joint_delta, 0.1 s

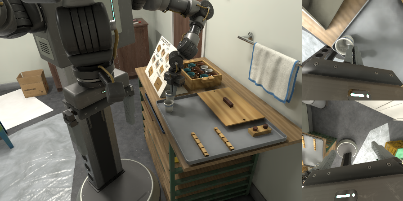R joints 114 34 -109 97 -82 19 151, 544 -275 431, 0 0 -100, 0 -100 0, 110. L joints 46 68 -107 129 -51 -43 47, 173 379 88, -10 0 -100, 99 -3 -10, 5. Torso joints 883. Base. Camera 863 -449 718, -62 58 -53, 71 70 -7

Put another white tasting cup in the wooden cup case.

R498500499501502498500500 L541509484542456502550495 T502 B500500500
